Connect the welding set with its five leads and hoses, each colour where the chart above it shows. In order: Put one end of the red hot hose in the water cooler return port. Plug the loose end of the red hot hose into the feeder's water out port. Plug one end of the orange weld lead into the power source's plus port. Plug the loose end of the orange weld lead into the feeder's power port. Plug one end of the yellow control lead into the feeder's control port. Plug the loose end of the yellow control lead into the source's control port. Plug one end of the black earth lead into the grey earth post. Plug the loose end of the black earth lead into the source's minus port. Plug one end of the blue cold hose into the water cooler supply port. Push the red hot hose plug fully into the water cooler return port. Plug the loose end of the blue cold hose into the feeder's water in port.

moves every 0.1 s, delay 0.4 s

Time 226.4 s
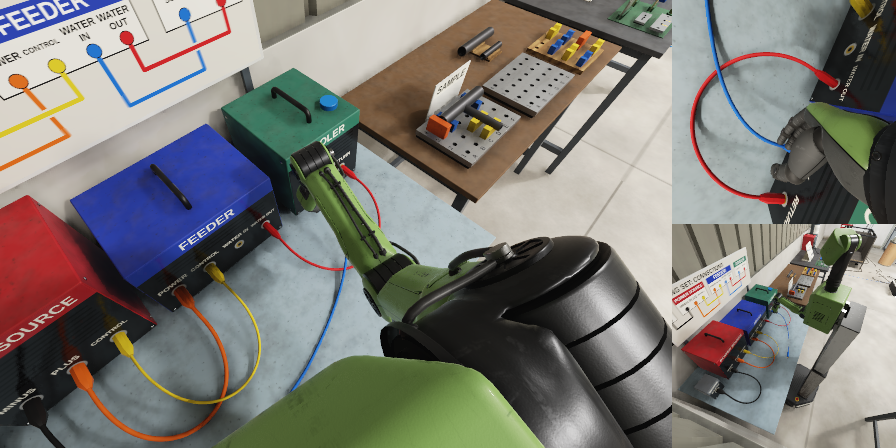C558 R496669376552566554430569483031t516523624i523570626m506569625r490540566e525626299 E467558

R505499506502518505500
R505499506502518505500
R506499506502517505500
R506499505502517505500
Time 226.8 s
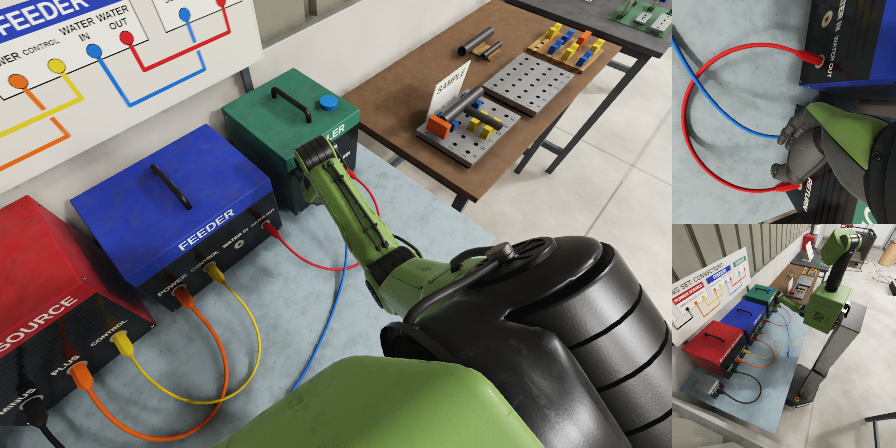C558 R498669379560569540423564505031t516523624i523570626m506569625r490540566e526625302 E467558

R506499505503518506500
R506499506503518506500
R506499506502517505500
R506499506502517506500
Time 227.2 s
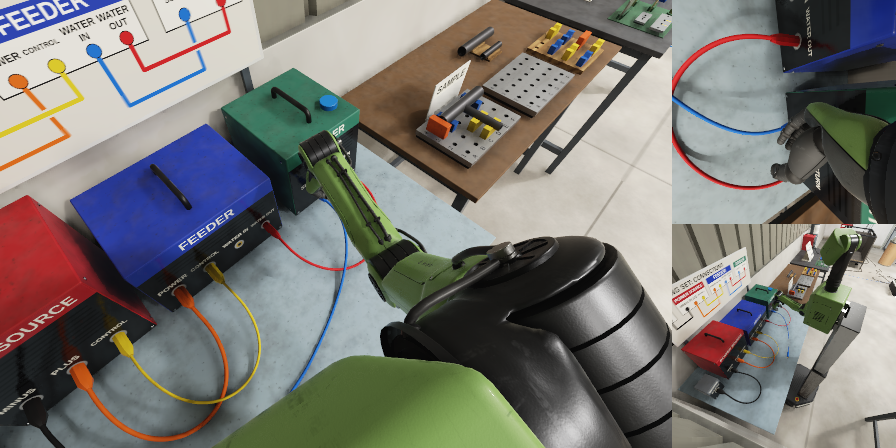C558 R500669381563573526423557527031t516523624i523570626m506569625r490540566e527624304 E467558

R506499505503518506500
R506499504502514505500
R503499502501507502500
R501500501
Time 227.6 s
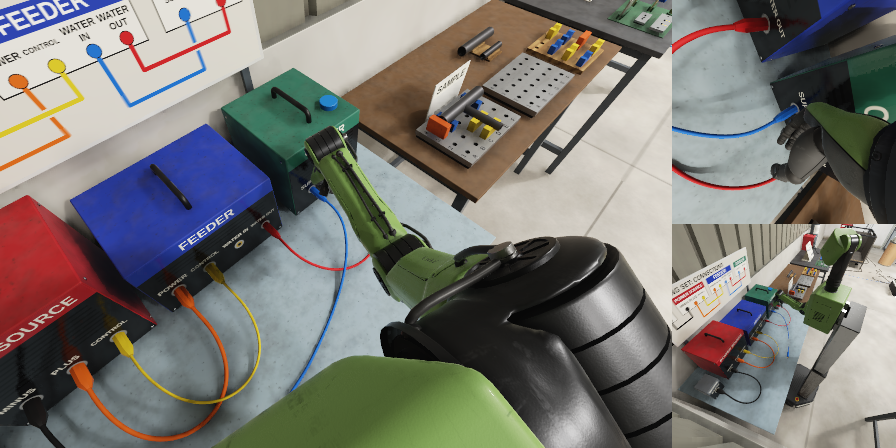C558 R503668383562578512428550549031t516523624i523570626m506569625r490540566e529622306 E467558

hold
hold
R502499502501507503500
R505499504503515505500
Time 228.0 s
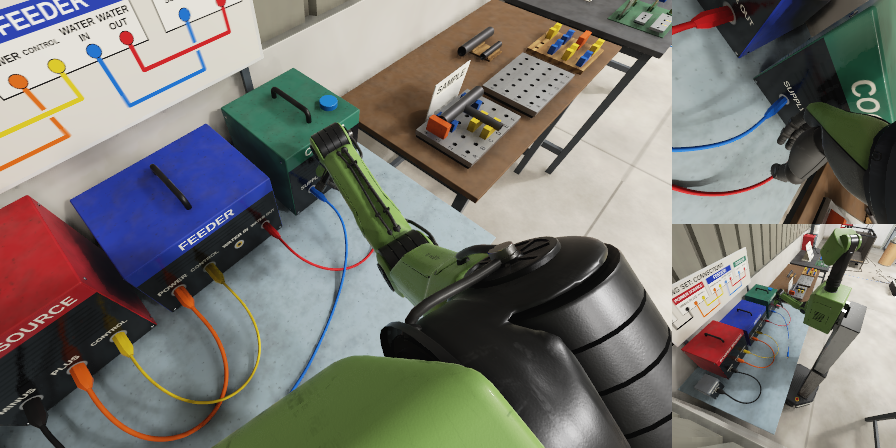C558 R505668385558581502437544564031t516523624i523570626m506569625r490540566e531622307 E467558

R507499506503518506500
R507499505503518506500
R507498505503517506500
R507499505503517506500
R507499505503517506500
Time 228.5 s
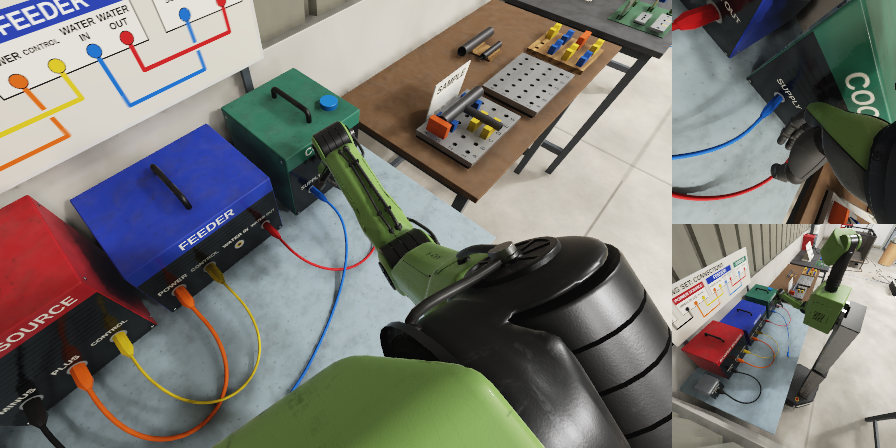C558 R506668386555583498442540571031t516523624i523570626m506569625r490540566e532621308 E467558

R507499505504517506500
R508499505504517506500
R508499505503518506500m500501500
R508499505503518506500
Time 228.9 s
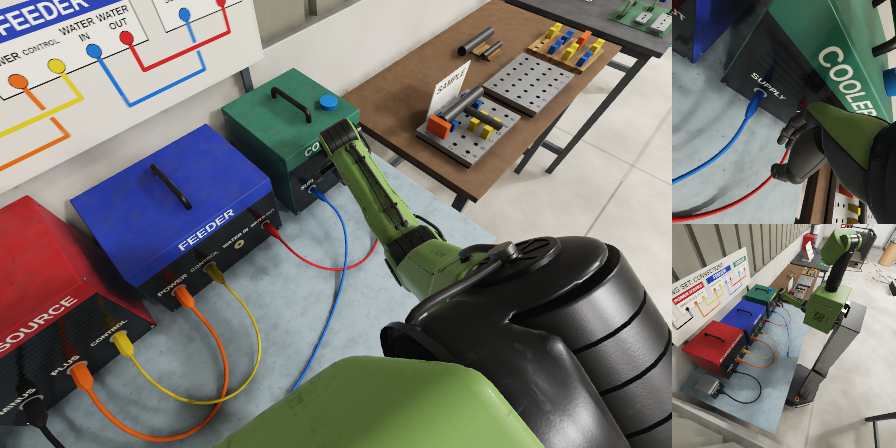C558 R509667388545588488460532586031t516523624i523570626m506569625r490540566e534621309 E467558

R508499505504517506500
R508499504504517506500
R507499504504517507500
R507499504504517507500
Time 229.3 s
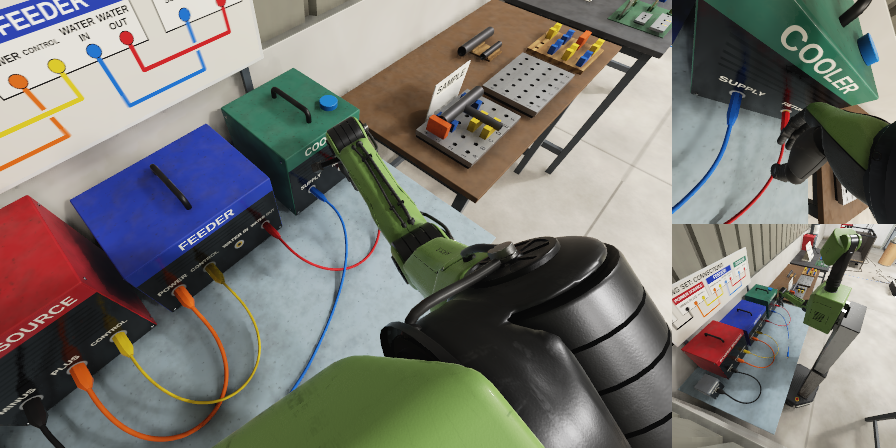C558 R511667391533593482481525595031t516523624i523570626m506570625r490540566e537620310 E467558

R508499504504517507500
R508499504504517507500
R508499504504517507500
R508499504504516507500
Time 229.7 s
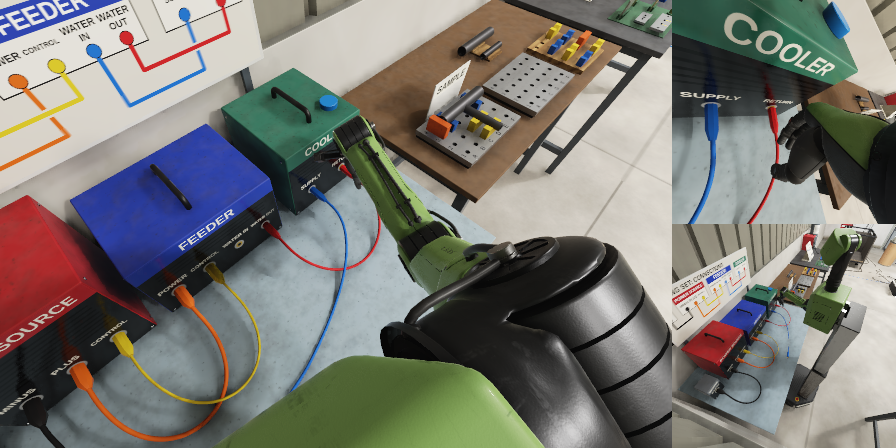C558 R515667393519596481504519598032t516523624i523570626m506570625r490540566e540619310 E467558

R508500503505516507500
R508500503505517507500
R508499503504517507500
R507499503504516507500
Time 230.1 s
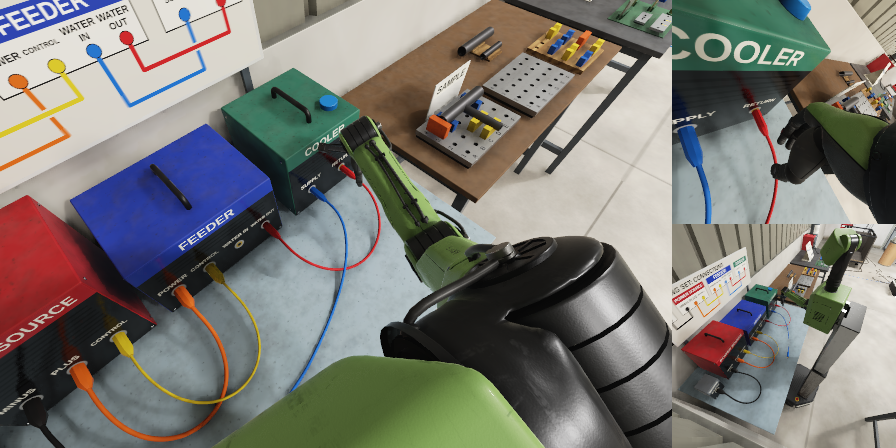C558 R518666395504599484528514595032t516523624i523570626m506570625r490540566e543619310 E467558

R507499503505516507500
R507500504505517508500
R506501505505516508500
R500505509505514509500
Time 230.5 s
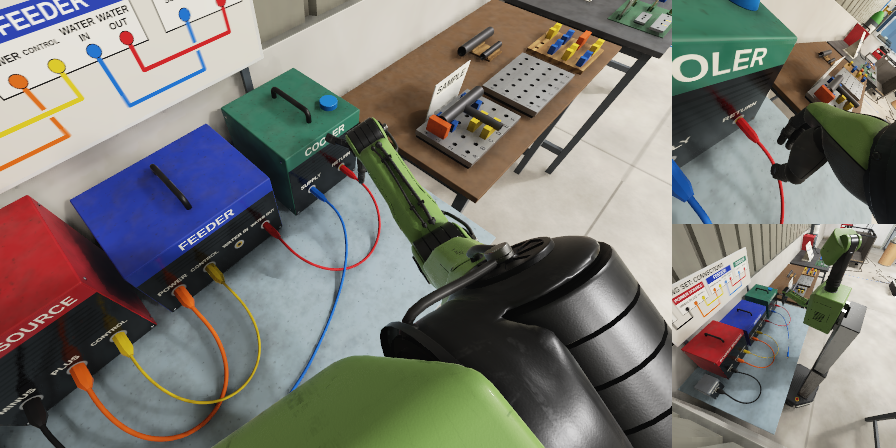C558 R521666397491599491549512586032t516523624i523570626m506570625r490540566e546619310 E467558

R493508514504511509500
R489509515502506507500
R489508513501501504500
R493504507501499502500
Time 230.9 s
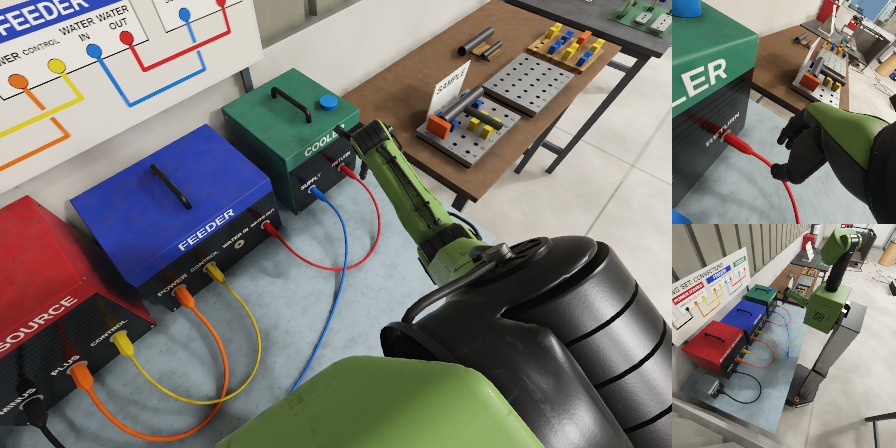C558 R524666399478598502567513573032t516523624i523570626m506570625r490540566e548619309 E467558

hold
hold
R501500499
hold
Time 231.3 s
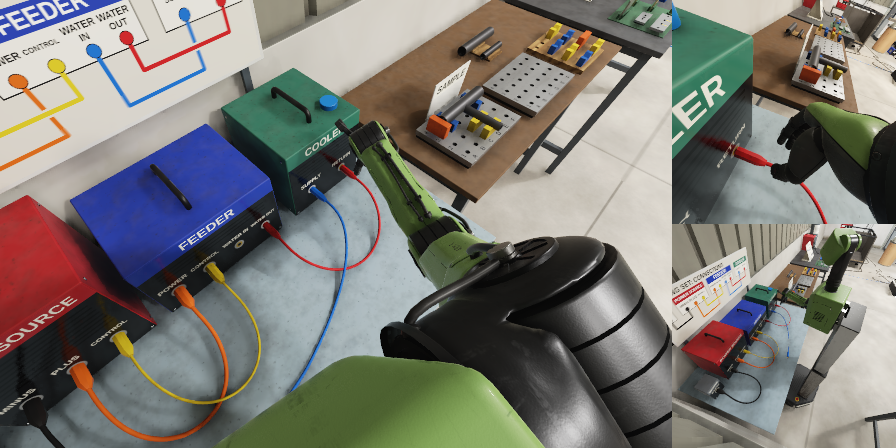C558 R520670405469595508573518566032t516523624i523570626m506570625r490540566e543618312 E467558

R499502501t499501500i500498500m500499500
R498503502500500501500t500506499i500496499m500497499r500500499
R495506503500500502500t500501500i500498500m500499500r500501500
R492510505500500503500t500506499i500497499m500497499r500500499
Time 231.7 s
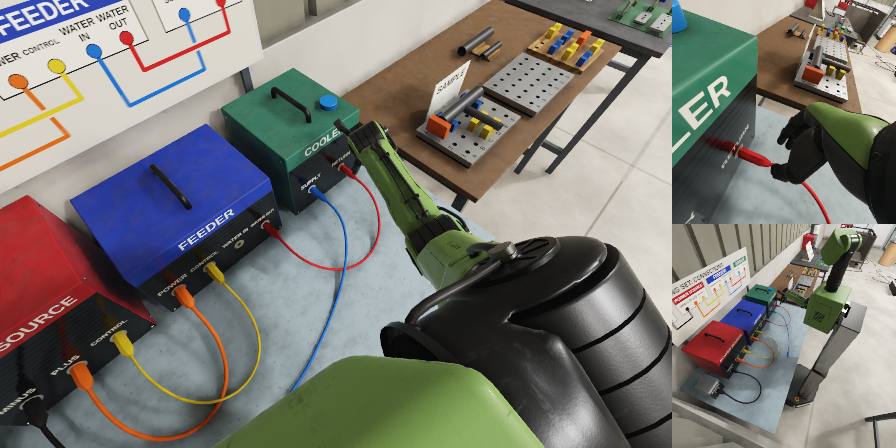C558 R519670405468594509572518567032t516523624i523570626m506570625r490540566e542618313 E467558

R491512507500500503500t499498501i500502500m500500501r500500501
R491513507501499503500
R491513506501499503500
R492513506501500503500t500499500
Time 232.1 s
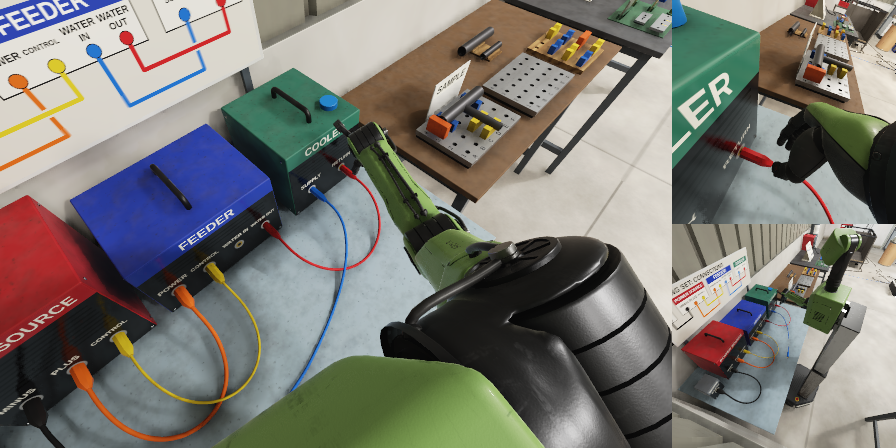C558 R518671406467594509572519567026t516527623i523567625m506568625r490540565e541617313 E467558

R493510506501500503500
R494508504
R496504502
R499501501
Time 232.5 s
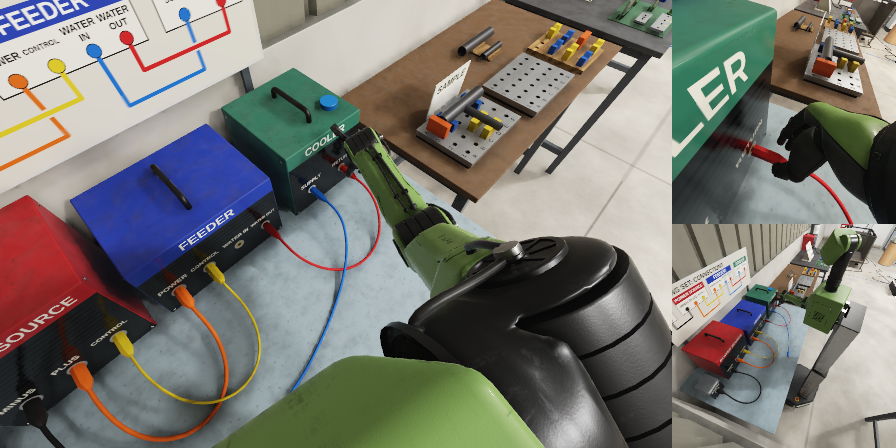C558 R514677409463592509570522568028t515525624i523568625m506568626r490540566e537616315 E467558

R500500500500500500500
hold
Rt500505500i500496500m500494499
hold
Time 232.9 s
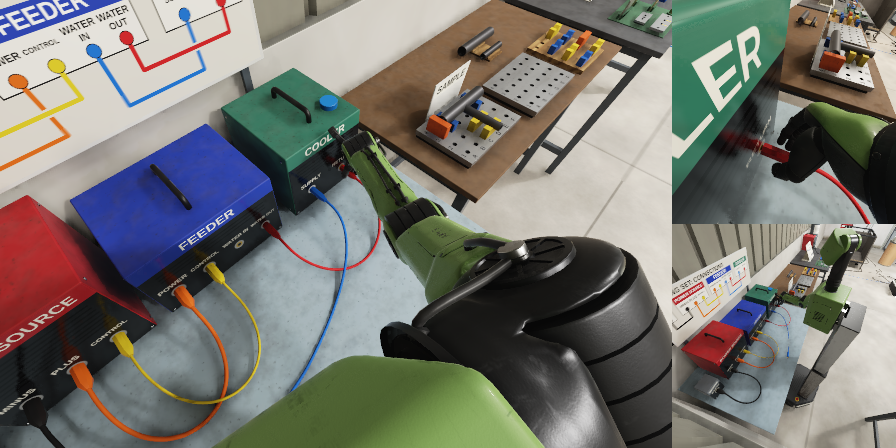C558 R512681411460591510570523568029t515525624i523569625m506569626r490540566e533614318 E467558

Ri500496500m500495500
Rt500504500i500496500m500496500
Rt500499500i500496500m500496500
Ri500496500m500495500
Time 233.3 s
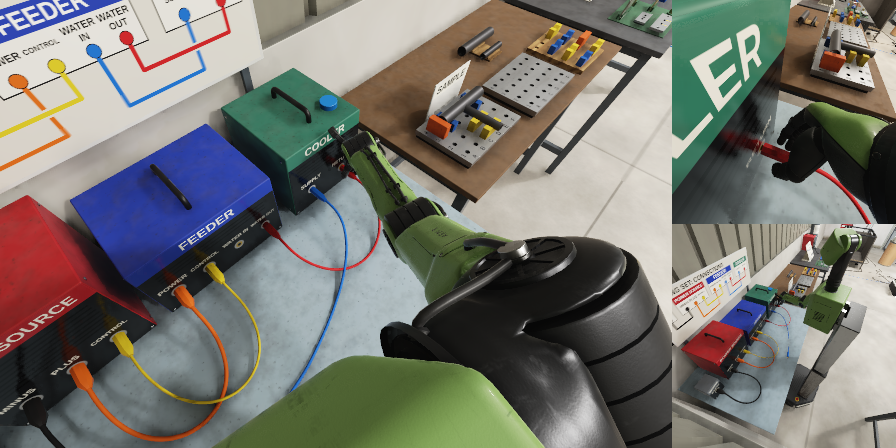C558 R512681411460591510570523568027t515526624i523568625m506567625r490540566e533614318 E467558

Ri500496500m501500500
Rt501509498i500497499m500497498r500500499
Rt502524492i498491496m499491495r500500497
Rt504535485i497485493m499484492
